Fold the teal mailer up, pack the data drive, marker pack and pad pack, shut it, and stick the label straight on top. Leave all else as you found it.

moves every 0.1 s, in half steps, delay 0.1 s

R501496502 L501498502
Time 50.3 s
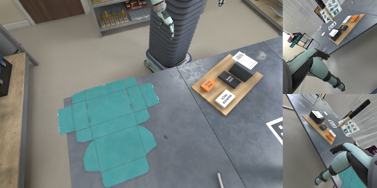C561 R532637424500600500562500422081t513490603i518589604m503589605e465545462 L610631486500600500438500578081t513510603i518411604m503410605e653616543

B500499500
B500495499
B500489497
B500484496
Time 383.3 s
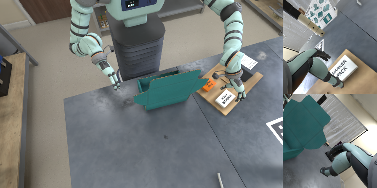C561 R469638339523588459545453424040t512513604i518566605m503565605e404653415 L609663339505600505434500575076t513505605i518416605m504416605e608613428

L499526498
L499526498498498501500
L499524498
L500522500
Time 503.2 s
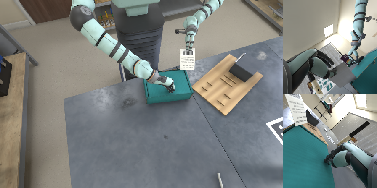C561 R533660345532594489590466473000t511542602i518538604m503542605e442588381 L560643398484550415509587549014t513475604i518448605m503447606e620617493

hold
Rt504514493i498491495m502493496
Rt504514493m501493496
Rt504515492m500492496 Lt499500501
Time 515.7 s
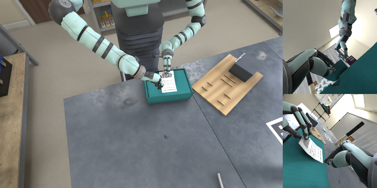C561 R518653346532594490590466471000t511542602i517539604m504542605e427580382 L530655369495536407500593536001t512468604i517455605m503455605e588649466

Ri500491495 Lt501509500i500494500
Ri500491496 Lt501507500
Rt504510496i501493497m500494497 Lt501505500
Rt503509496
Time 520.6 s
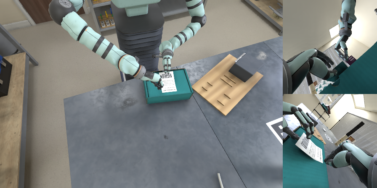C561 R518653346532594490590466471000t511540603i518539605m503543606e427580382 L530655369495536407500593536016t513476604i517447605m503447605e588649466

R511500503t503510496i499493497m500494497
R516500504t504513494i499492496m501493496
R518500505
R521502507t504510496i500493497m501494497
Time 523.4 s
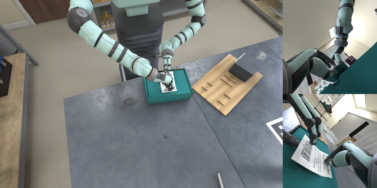C561 R532660348533594489589466471000t510542603i517539604m503543605e439590381 L530655369495535407500594535017t513476605i517447605m503447605e588649466

Rt503506497i500495498 Lt500499499
R501506502t503509496i499494497m500494497
Rt503511494i499492496m501493497
R499506502t502501500i499499500m501497500
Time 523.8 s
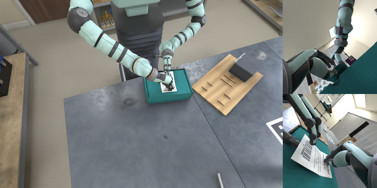C561 R533660348533594489589466471000t511543602i518538604m503542605e439590381 L530655369495535407500593535016t513476604i517447605m503447605e588649465

Rt502502500m501497500 Lt499500500
R499508502t502504499i497499500m501496499
Rt501498501i499500500m500498500
Ri499501500m500499500
Rt502502499i499497499m500497499
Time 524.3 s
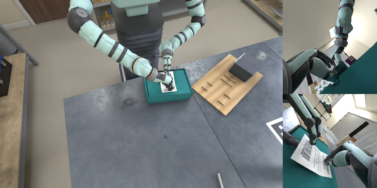C561 R532660348533594489589466471000t511542603i518540605m503542605e439590381 L530655369495535407500594535016t512476604i517447605m503447605e588649465

R499508502t502501499i499498499
Rt503504499i500496499
Rt503507497i499495497m501495498
Rt503508496i499494497
Rt503509496
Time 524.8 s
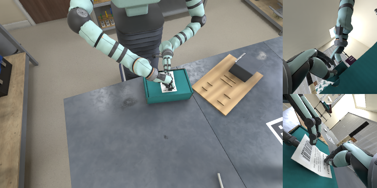C561 R532660348533594489589466471000t511542603i518539604m503542605e439590381 L530655369495535407500593535016t513476604i517447605m503447605e588649466

Rt504517491i499488494m501492496
R499506502t505518491i499487494m501491496 L501498502502500499500
R499500504 L500498500504500501500t500500501
R500496506t504517491i499488494m500492496 L500498500507500502500
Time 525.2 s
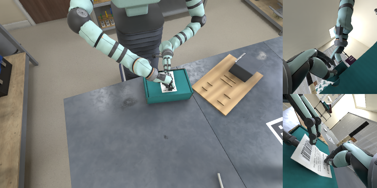C561 R532660348532594489589466471000t511543602i517538604m504543605e439590381 L530655369495536407500593536016t513476604i517447605m503447605e588649466

R500494508t503509496i499494497m500494497 L500498500509500502500
R499492513t503507497i500495498m500495498 L500498500510500499500
R498492515t504510496i500494497m501494498 L498498501510500499500
R496494516t504512495i499492496m501493497 L499498502509500502500
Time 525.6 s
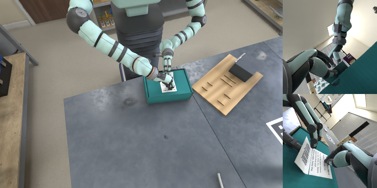C561 R533660349532594490590466471000t510542602i517539604m503542605e438589381 L530656369495542409500591542016t513476605i517447605m503447605e589649466

R495496520t502499501i499501500m500498499 L500500500509500502500t500500499
R497496521t503508497i499495498m501495498 L500500500511500501500
R497498519m501494497 L500498500509500502500
R497500519m501494497 L500498500506500500500
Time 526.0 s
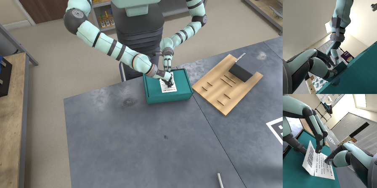C561 R532659353532594489589466471000t510542603i517539604m503543606e435590381 L530656369494549413499587549016t512476605i517447605m503447605e589649466

R498500517t503502499i500498499m500496498
R499502513t503501499i500499499m500497498 Lt501500500
R498508509t503502499i500498499
R499508504t504512495i499492497m501494497
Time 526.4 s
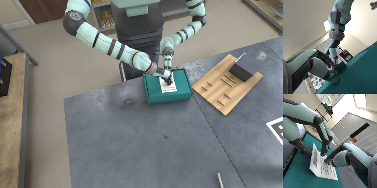C561 R532660356532594490589466471000t510542603i517539604m503543606e433593382 L530657368494551414498586551016t513476604i517447605m503447605e589648466

R499504504t505519491i499488494m501491496
Rt505517492
Rt504511495i500492496m500493497
Rt504509496i500494497
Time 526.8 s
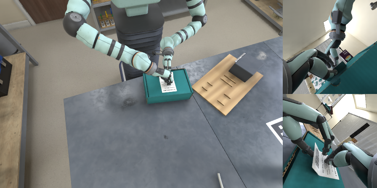C561 R531660356532594489589466471000t510543603i517538604m504543606e433594382 L530657368494551414498586551016t513476604i517447605m503447605e589648466

hold
Rt503509496m501494497
R498508501
R498510501t503510495
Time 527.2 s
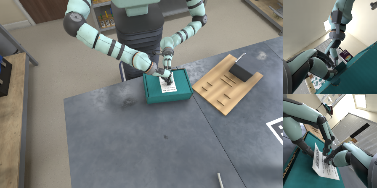C561 R532660356532594489589466471000t511543602i518538604m503542605e433594382 L530657368494551414498586551016t513476604i517447605m503447605e589648466

Rt504512494i498493496m501493497 Lt500500501
R499508502502500501500t504513493i498491496
Rt504515492i498489495m501492496
R498508501
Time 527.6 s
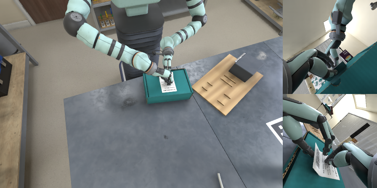C561 R532661356532594490590466471000t510543602i517538604m502543605e433594382 L530656369494551414498586551016t513476605i517447605m503447605e589648466

Rt504510496i499493497m502493498 Lt500499499
Rt503503499i499498499m502496499
hold
R498510501t504508497i500495498m502494498 Lt500499500
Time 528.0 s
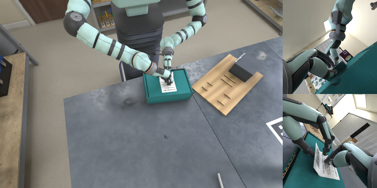C561 R532661356532594490590466471000t510543602i517538604m502543605e433594382 L530656369494551414498586551015t513475604i517447605m503447605e589648466

hold
R499508502t503505498i499497499m501495499
Rt502503499i499498499
Ri499498499m500496499
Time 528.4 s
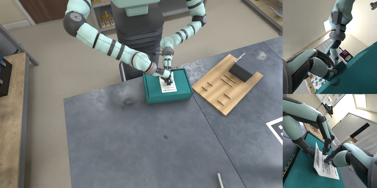C561 R531661356532594489589466471000t511543602i518538604m504543605e433594382 L530657369494551414498586551015t513474604i517447605m503447605e589648466

Rt503505498i499497498m500495498
Rt503504499m501495499
Rt503506498
Rt504508496i500494497m501494498
Rt503506498i500496499m501495499
Rt503501500i500499500m500497499
Rt502503499i499499499m501496499
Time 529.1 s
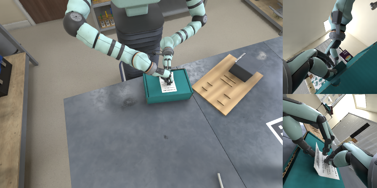C561 R532660356532594489589466471000t511543602i518537604m503543605e433594382 L530657369494551414498586551015t513474604i517447605m503447605e589648466

Rt502499500i499501500m500497499
Ri499500500
Rt502503499i499498499m500496499
Rt503510496i499493497m501494498
Rt504514493i499491495m501493497
Rt504513494i499491496
Rt504511495i499493496
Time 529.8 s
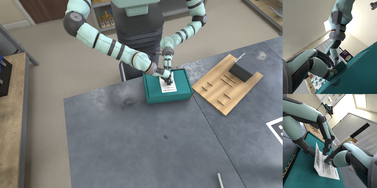C561 R532661356532594490590466471000t511543602i517537604m503543605e433594382 L530656369494551414498586551015t513474604i517447605m503447605e589648466

Rt505516492i499490495m501492497
Rt504510496i500493497m501494498
Rt504509496i499494497
Rt503501500i499500500m501497500
Rt502501500
Rt504509496i500494497m501494498
Rt503507498i500495498m501495499
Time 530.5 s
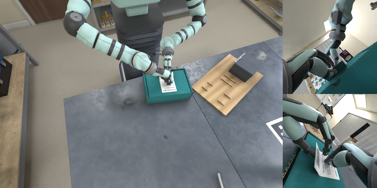C561 R532661356532594490590466471000t511543602i517538604m503543605e433594382 L530656369494551414498586551015t513474604i517447605m503447605e589648466

Rt503507497m501495498
Rt503508496i499495497
Rt502497501i499501500m501498500
Rt502499500i499500500
Rt504516492i498489495m501492497
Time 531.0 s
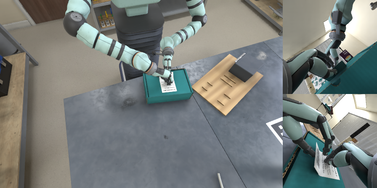C561 R532661356532594490590466471000t511543602i518538604m503543605e433594382 L530656369494551414498586551015t513474604i517447605m503447605e589648466

hold
Rt504511495i499493496m501493497
Rt503501500i499500500m501497500
hold
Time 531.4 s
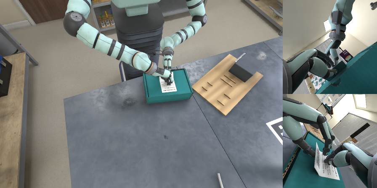C561 R532661356532594490590466471000t511544602i518537604m503542604e433594382 L530656369494551414498586551015t513474604i517447605m503447605e589648466

Rt504514493i499491495m501493497
Rt503508496i499494497m501494498
Rt504509496i500493497
Rt505514493i499490495m501492497
Rt504515493
Rt502502499i498499499m501496499
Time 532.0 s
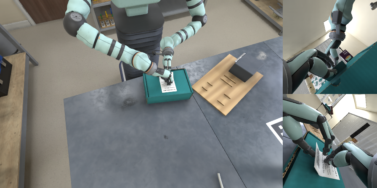C561 R532661356532594490590466471000t512544602i519537604m503542605e433594382 L530656369494551414498586551015t513474604i517447605m503447605e589648466

Rt502499501i499502501m501497500
Rt503511495i498494497m502493498
Rt504514493i499491496m501492497
Rt504509496i500494497m501494498
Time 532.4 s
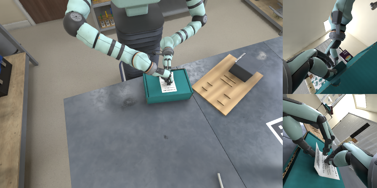C561 R531661356532594490590466471000t510544602i516537603m503543605e433594382 L530656369494551414498586551015t513474604i517447605m503447605e589648466

Rt505510495i501494497m501493497
Rt503504499i500498499m502495499
Rt503501500i500500499m501496499
Rt504509496i500495498m501494498
Rt504506497i500497498m501495498
Rt503504498i500498499m501496499
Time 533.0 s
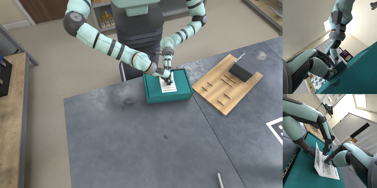C561 R532661356532594490590466471000t510543602i517536603m503543605e433594382 L530656369494551414498586551015t513474604i517447605m503447605e589648466

Rt504510496i500495498m501494498
Rt504517491i499490495m501491496
Rt503506498i499498499m501495499 L499498502
Rt502500500i499500500m501497500 L499498504
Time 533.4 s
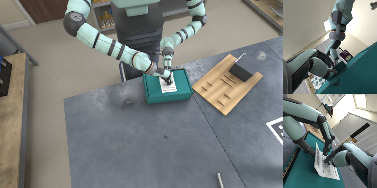C561 R532661356532594490590466471000t511545602i518536603m502543604e433594382 L530656369494551414498586551015t513474604i517447605m503447605e589648466

Ri500501500 L500498506
Rt504509496i499495497m501494498 L500498506
Rt503502499i499499499m501496499 L499498504
Rt503504499i500498499 L499498504
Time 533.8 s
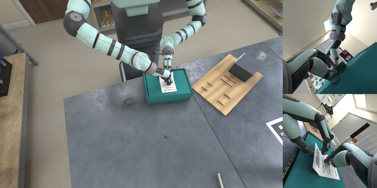C561 R532661356532594490590466471000t511544602i517537604m503543605e433594382 L530657370494551414498586551015t513474604i517447605m503447605e589649466

Rt504509496i500495497m501494498 L500498506
Rt505516492i499490495m501491497 L500498506
Rt504513493i499492496m501492497 L500498506
Rt503511494i498494497m502493497 L499498504
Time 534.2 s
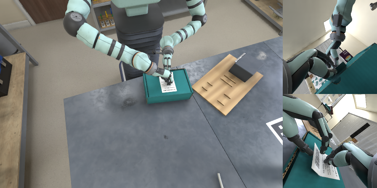C561 R532661356532594490590466471000t511545602i518535603m502542604e433594382 L530657371494551414498586551015t513474604i517447605m503447605e589649467

Rt503505498i500498499m502496499 L499498504
Rt504509496i499495498m502494498 L499498504
Rt502501500i498500500m501497499 L500498506
Rt502499501i499500500m501497500 L500498506
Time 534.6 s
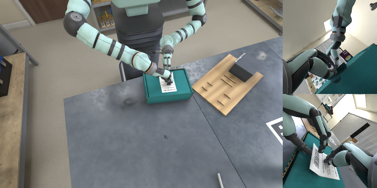C561 R532661356532594490590466471000t511545601i518536603m503542604e433594382 L530657372494551414498586551015t513474604i517447605m503447605e590649468

Rt504509495i500493496m501493497 L500498506
Rt504510495i499492496m501492497 L499498504
Rt504512494 L499498502
Rt504514492i499491495m501491496
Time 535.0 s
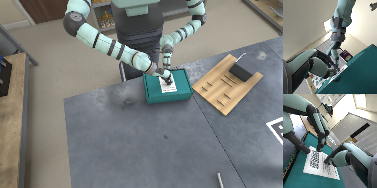C561 R532661356532594490590466471000t511546601i517535603m503543604e433594382 L530657373494551414498586551015t513474604i517447605m503447605e590649469

Rt502500500i499500500m501496499
Rt502497501i499501500m501497499
Rt504510494i499493496m502493497
Rt504514493i499490495m501491497
Rt504514493
L500498500
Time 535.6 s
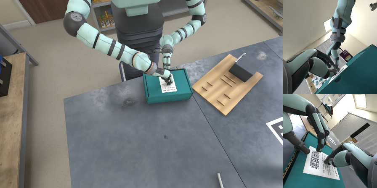C561 R532661357532594490590466471000t511546601i517535603m502541604e433594382 L530657373494551414498586551015t513474604i517447605m503447605e590649469

Rt504503499i500497499m502496499
Rt503499501i501500500m502498500
Rt503498501i500501500
Rt502494502i500503501m501499500
Rt502496502i499501501
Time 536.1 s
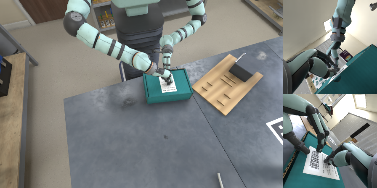C561 R532660356532594490590466471000t511546601i518537604m503542605e433594382 L530657373494551414498586551015t513474604i517447605m503447605e590649469

Rt502500500i499498499m501497499
Rt503504499i499496498m501495499
Rt504512494i499490495m501492497
Rt504513494
Rt504508496i499493497m501494498
Rt503505497i500496498m502495498
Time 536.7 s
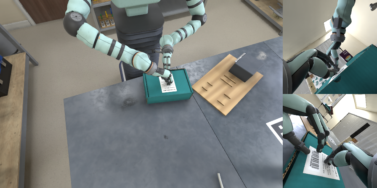C561 R532660357532594490590466471000t511547601i517536603m502541604e433594382 L530657373494551414498586551015t513474604i517447605m503447605e590649469

Rt503500500i500499499m502497499
Rt502495502i499502500m501499500
Rt502502500i499498499m501497499
Rt504514492i498489494m501492496
